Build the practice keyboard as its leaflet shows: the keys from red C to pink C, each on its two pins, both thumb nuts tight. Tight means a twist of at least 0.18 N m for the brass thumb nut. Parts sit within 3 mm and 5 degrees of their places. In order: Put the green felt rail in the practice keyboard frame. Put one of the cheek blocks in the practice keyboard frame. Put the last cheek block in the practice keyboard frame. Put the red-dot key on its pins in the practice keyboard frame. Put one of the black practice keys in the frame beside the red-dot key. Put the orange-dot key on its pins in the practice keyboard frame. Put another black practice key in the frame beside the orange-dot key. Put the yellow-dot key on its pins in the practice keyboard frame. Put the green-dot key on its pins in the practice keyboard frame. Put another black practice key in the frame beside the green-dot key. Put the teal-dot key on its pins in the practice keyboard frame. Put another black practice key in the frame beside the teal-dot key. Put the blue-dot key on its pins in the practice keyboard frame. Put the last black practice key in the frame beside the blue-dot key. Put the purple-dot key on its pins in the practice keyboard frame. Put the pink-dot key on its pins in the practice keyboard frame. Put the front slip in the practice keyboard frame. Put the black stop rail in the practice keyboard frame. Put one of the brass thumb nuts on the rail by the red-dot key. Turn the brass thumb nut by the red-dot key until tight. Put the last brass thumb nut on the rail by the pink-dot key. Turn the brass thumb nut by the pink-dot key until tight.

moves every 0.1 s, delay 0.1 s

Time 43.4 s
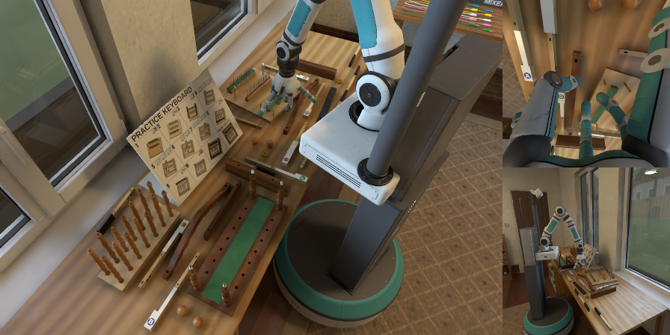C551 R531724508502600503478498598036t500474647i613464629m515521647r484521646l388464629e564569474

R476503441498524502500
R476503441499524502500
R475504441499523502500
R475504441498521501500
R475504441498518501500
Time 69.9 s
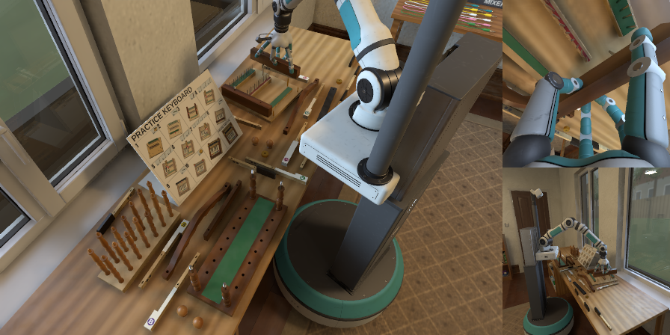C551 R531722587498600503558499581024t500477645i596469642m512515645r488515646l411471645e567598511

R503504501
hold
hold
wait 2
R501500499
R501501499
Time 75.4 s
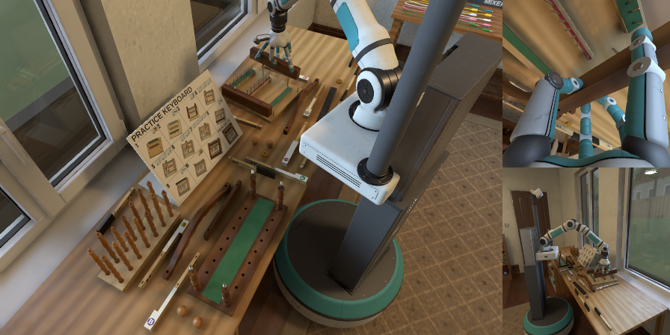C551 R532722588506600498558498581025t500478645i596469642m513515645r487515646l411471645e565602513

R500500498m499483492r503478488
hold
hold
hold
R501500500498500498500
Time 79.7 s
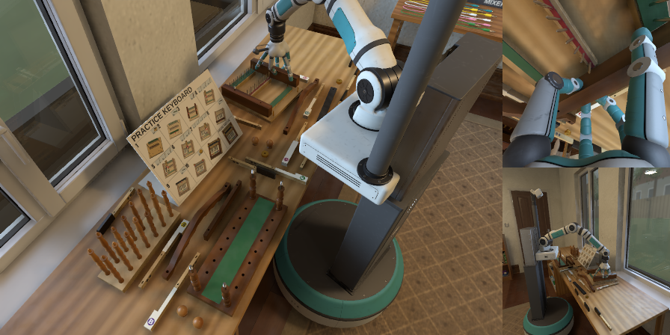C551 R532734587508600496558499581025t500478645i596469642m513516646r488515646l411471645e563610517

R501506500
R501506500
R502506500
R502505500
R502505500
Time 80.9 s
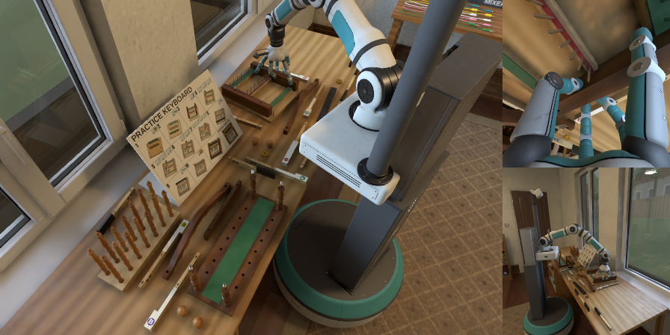C551 R532739587508600496558499581026t500478645i596469642m512516646r488516646l411471645e562613518

hold
R501501500t500522486m494487493r508484490
R502501500t500509496m498495498r502493497
R502502500t500499500m501500500r499500500
Rm501500500r499500500
Rm501501500r499500500
Rt500500499r499501500
Rt500498500m502502500r498502500
Rt500497500m503502500r497503500
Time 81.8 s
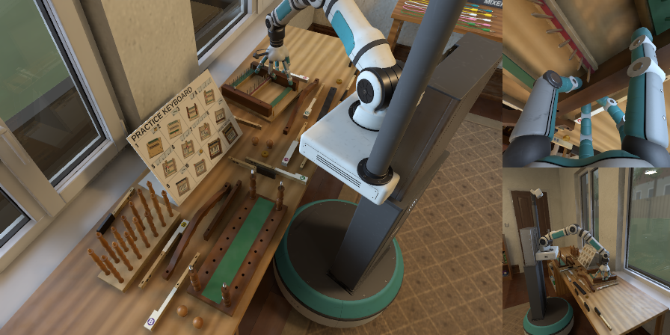C551 R532740587508600496558499581030t500475645i596469642m513518646r487517646l411471645e563614518

Rt500498500m502502500r498502500
Ri505498497m502503500r498503500l493498496
Rt500499500i509497493m501503500r498503500l487496492
Rt500499501i512496491m501503501l484495490
Ri510497492r499502500l487496492
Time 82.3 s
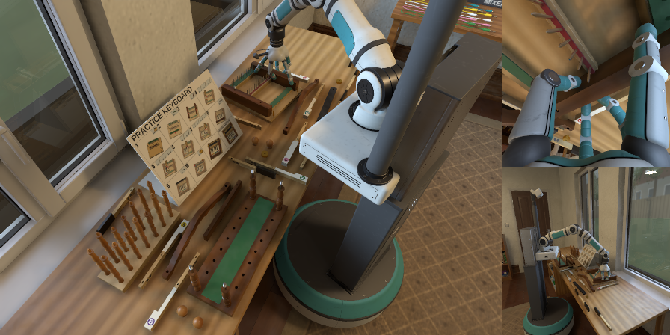C551 R532740587508600496558499581039t500472645i604466637m516521646r483522646l401468639e563614518

Ri508497493l490497493
R501499499i505498496m500501500l492497494
R501493500l494498495
R501486501m499499500l496499496
R502480507500499500500t500504500m497496500r503497500
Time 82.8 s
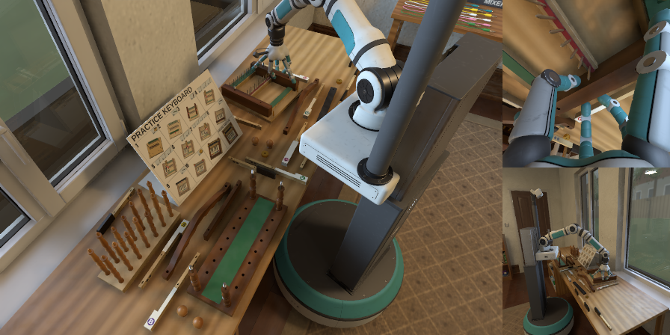C551 R532736587508600496558499581040t500472646i611464630m516523646r483523646l388464630e563611517

R503477515500498501500i501500499
R505482529501497503500t500504500m497496500
R507491541502495505500t500504500m497496500r502497500
R507501542502494505500t500504500r502497500
R505506536501495504500t500505498i499500501m497496498r503496498
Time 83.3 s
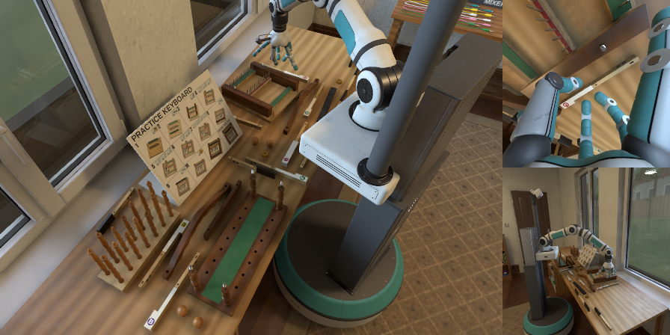C551 R533729604503600498552500585028t500478646i612464629m512517647r486519646l392465633e567618522

R504511524501497503500t500500501i501500500m500499500r500500501
R503513512t500501500m499499499r500499500
R502509505t500508496i497501503m495493496r504494497l498499498
Rt500501500i499500500m500501500r500499500l496498496
Rt500502499m499499499r501499499
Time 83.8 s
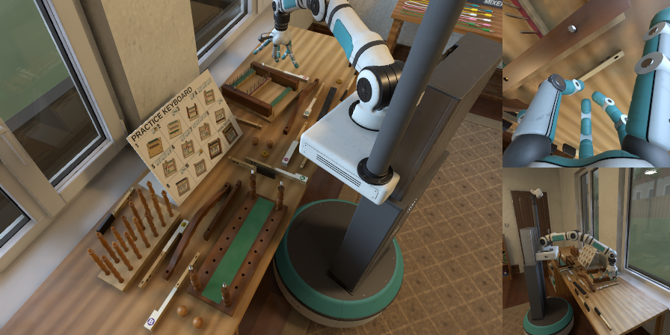C551 R534733611500600499550501587016t500484644i610464631m509512644r489514645l392465634e568628525

R502501499t500495503i503499497m503504503r499502502
R502502499l497499498
R501508500
R501516500l497499497
R501523499500499501500
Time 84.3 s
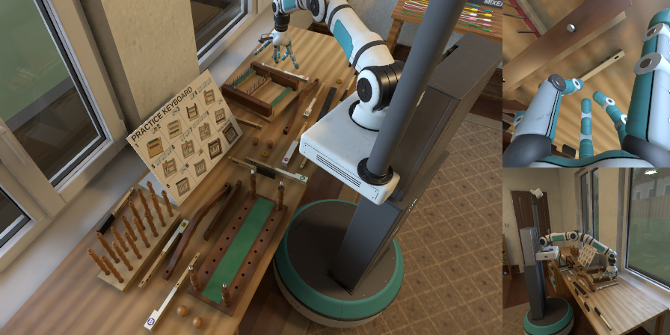C551 R534737611500600499550501587024t500480647i611464631m512516647r488516646l389464631e568630525

R501525499
R502524499501500500500
R501521499t500502500i501499499m499498500r501499500
R501515499t500505500m497496500r503496500
R501510499t500505500m497495500
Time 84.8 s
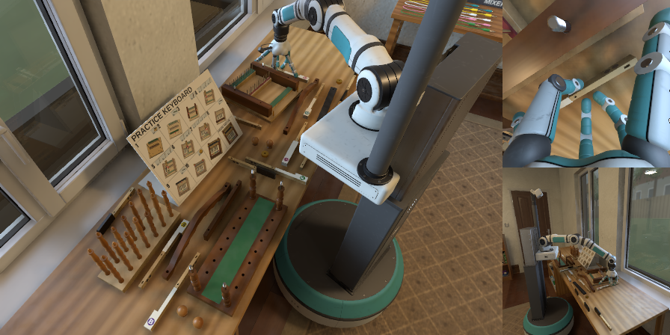C551 R534747610500600500550500587023t500480647i611464630m511516647r489516647l388463629e567637526

R501506500t500505500i501500499m496495500r503496500
Rt500505500m496495500r503496500
R502502499t500505500m496495499r503496500
Rt500502500m496494499r503496500
Rt500502499m498497498r501498499
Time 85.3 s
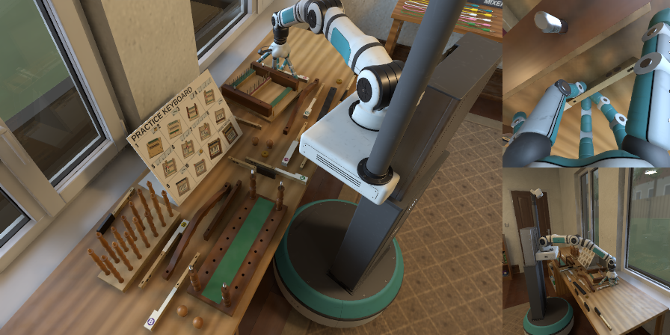C551 R534749610500600500550500587010t500487648i611464631m507510648r492511648l388463629e567639526

Rt500511493i501500499m494491493r506492494l502501502
Rt500522486i498501502m488484487r511485488l506502505
R501500500t500529478i495502504m484478481r515480482
R501492500t500528479i493502505l506502505
R501482499t500527480i493502505m486478482l506502505
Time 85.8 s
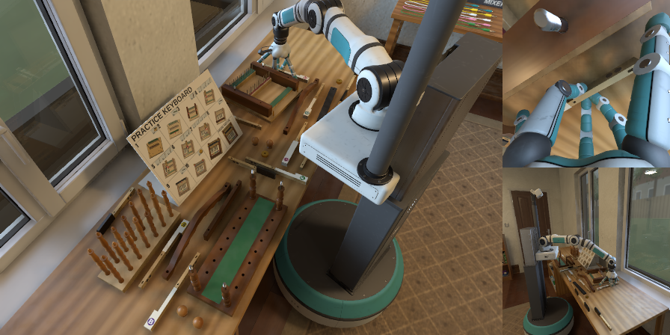C551 R534748610500600500550500587006t500489646i606466635m505509647r494509646l393465634e567638526

R501469499i494502504l506502505
R500459499i494502504l506502504
R495450493i494502504l506502504
R489447484499501500500i493502504l506502504
R479457471499502500500i493502504l507502504
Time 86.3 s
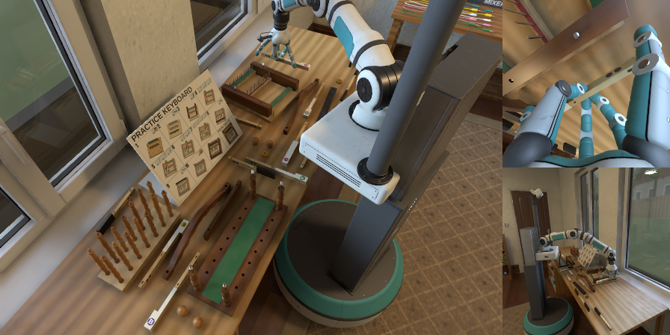C551 R531726607500600500550500587006t500489646i597469641m506509647r494509646l402468641e567618522

R471472459499503500500
R466488451499503500500i495502503r513480484
R464499449500503500500l503501502
R464506449500503500500l503501502
R464508450499503500500
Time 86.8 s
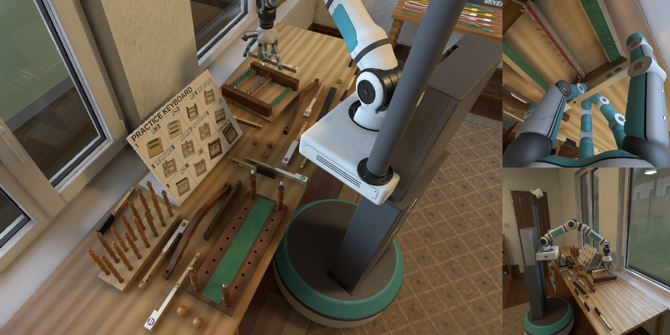C551 R513719582500600501555499584006t500489646i590471645m506509647r494509646l408470644e558600509

R465508451499503500500l501501500
R466508451
R469509456499502501500
R474510465l501500500
R483512477
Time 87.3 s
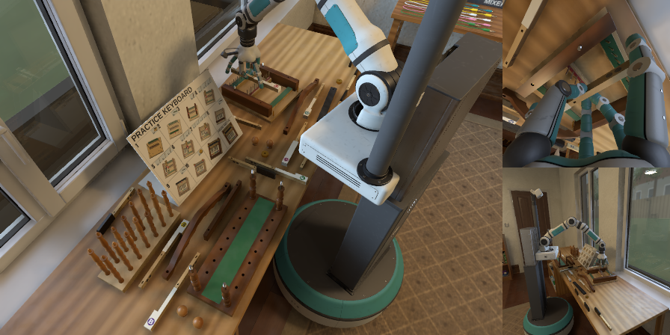C551 R495724558500600500558500581006t500489646i590471645m506509647r494509646l410471645e549596499

R491514486
R497510493500500500500
hold
hold
hold
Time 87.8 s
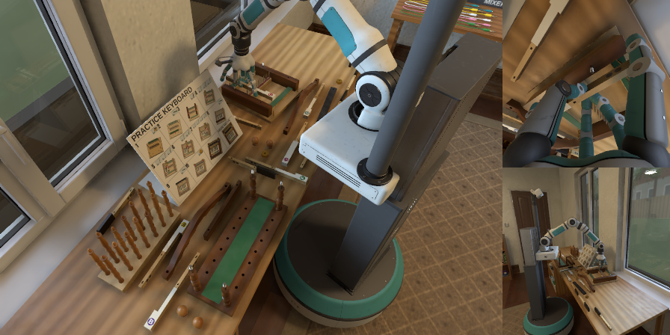C551 R492728554500600500558500581006t500489646i590471645m505509647r494509646l411471645e546597498

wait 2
R503502500500500501500m487477482
R504504501
R504504501500500501500
R502502500
hold
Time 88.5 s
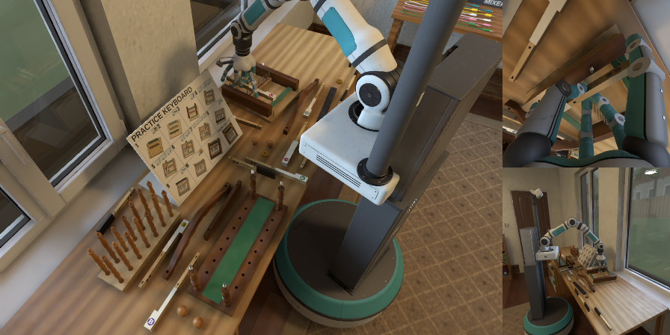C551 R493729555499600500558500581005t500489646i590471645m506509647r494509646l411471645e547598499

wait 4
R502500500
hold
hold
hold
R501500499499501501500
R501501499
R502503499
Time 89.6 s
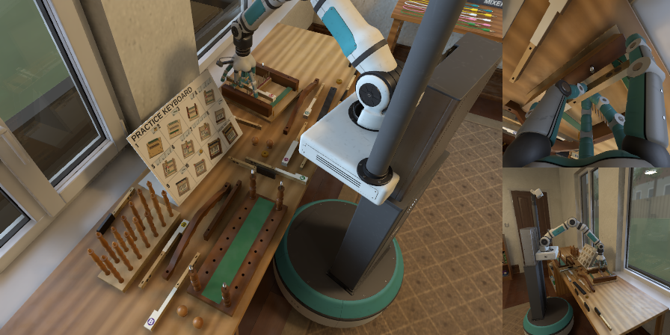C551 R492729554499600499559501581005t500489646i590471645m506509647r494509646l411471645e547598499

R502505499
R502506500
R501505500
R501505500
R502505500
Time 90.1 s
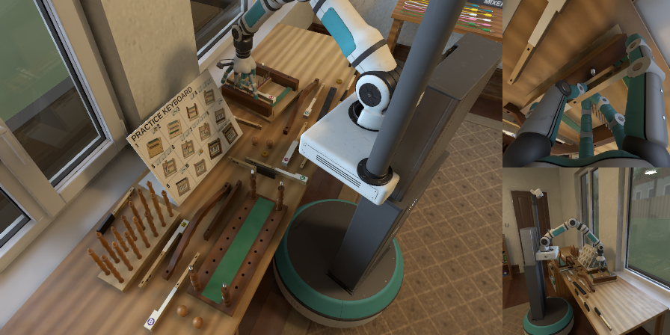C551 R492731554499600499559501581005t500489646i590471645m506509647r494509646l411471645e546599499

R502505500m488477482r512480484
R502505499
R501505499
R501505499
hold
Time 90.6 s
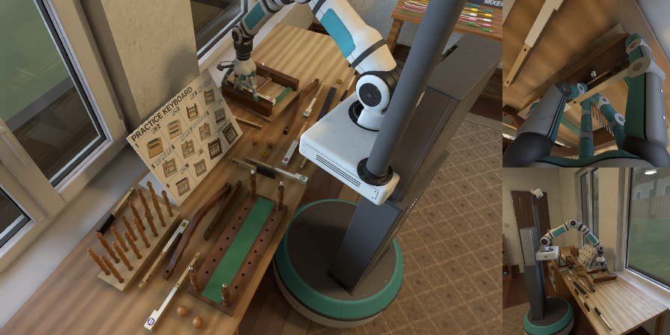C551 R493734554499600499559501581005t500489646i590471645m506509647r494509646l411471645e546600500

hold
R501500500
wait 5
Rt500514492m494487492r506489493
Rt500499500m500499500r500499500
Rm500501500r500501500
hold
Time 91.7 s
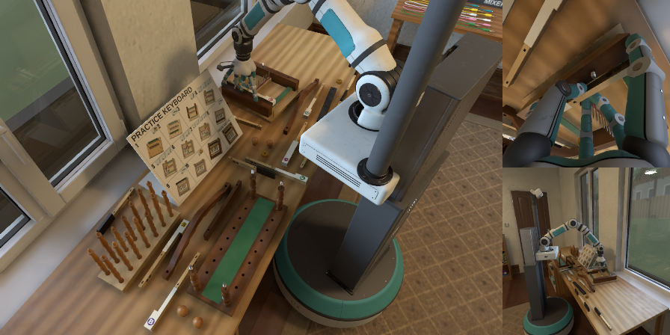C551 R493734554499600499559501581008t500487647i590471645m506510647r493510647l411471645e546600500

Rt500500499m500500499r500500499
Rt500499499m501500499r500500499
Rt500497499m502501499r499501499
Rm502501499
Rt500499500
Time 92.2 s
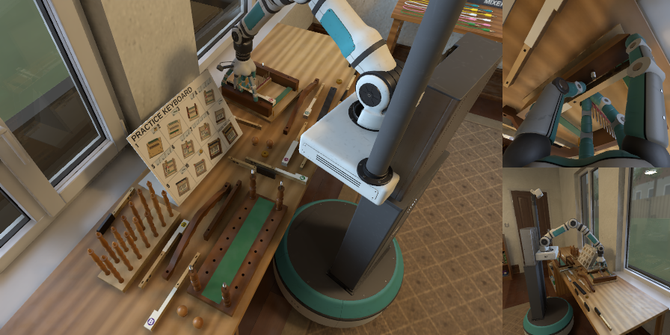C551 R492734554499600499559501581014t500485646i590471645m508512647r492512646l411471645e546600500

Ri502499499l498500499
Rt500500501i512496493m501501500r499500500l488496494
Ri513496492l487496492
Ri513496492r499501501l487496492
Ri512496491l488496491
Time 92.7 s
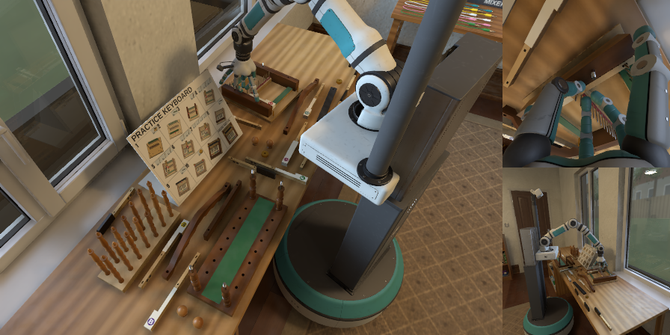C551 R492734554499600499559501581015t500484646i602467638m509513646r491512646l399467638e546600500

R502489500i509497492
R501469500i505498496l494498495
R501453499l496499497
R502449499i504499497l497499497
R502449500i503499497
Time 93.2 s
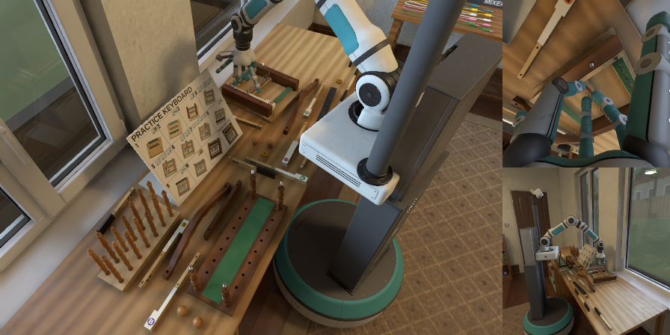C551 R492719554498600500559501581016t500484647i610464632m509513646r491513647l389464631e549593497

R502449500
R502449500i502499497
R502449500i504499497
R501450500
R501450501i503499497
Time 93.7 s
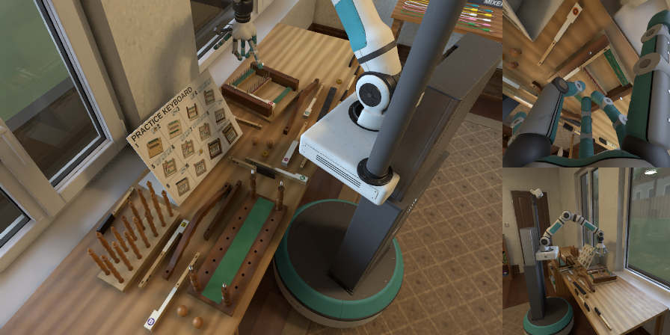C551 R492689554498600499559501581016t500484647i612464630m509513646r491513647l388464629e558579487

R501450501
R502450500
R502449499
R503449499
R503449500
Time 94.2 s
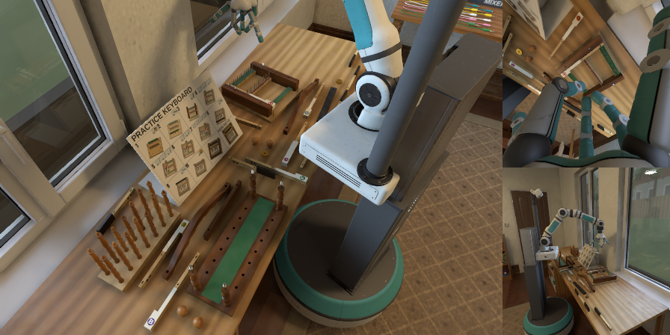C551 R492663554498600500559501581016t500484647i613463629m509513646r491513647l388464629e562574482

R502450501
R502462501
R502482500
hold
hold
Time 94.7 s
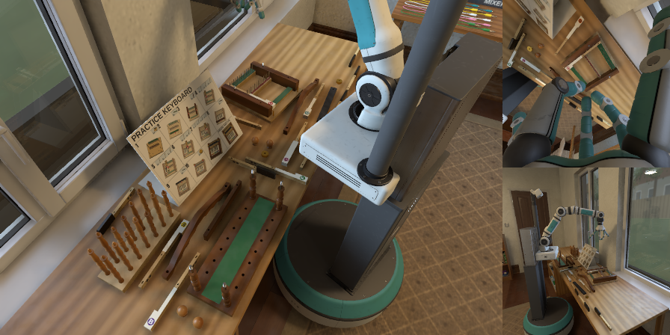C551 R493645554499600499559501581016t500484647i613463629m509513646r491513647l388464629e565571479

hold
hold
B500504500
B501515500
B502529500
B503543500
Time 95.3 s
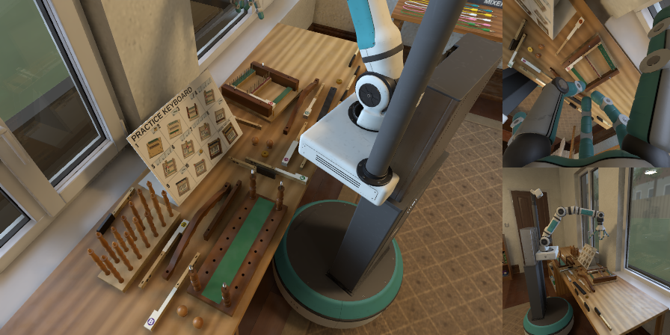C551 R490645552498600499559502581016t500484647i613463629m509513646r491513647l388464629e560571475

B503552500
B504556500
B504554500
B503548500
B502537500
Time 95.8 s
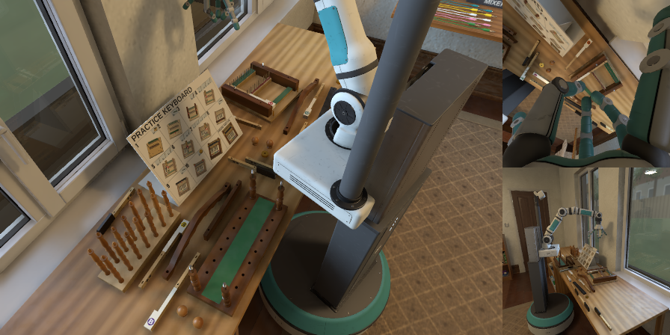C551 R468645532499600499559501581016t500484647i613463629m509513646r491513647l388464629e539571456

R505500502 B501522500
hold
hold
hold
hold
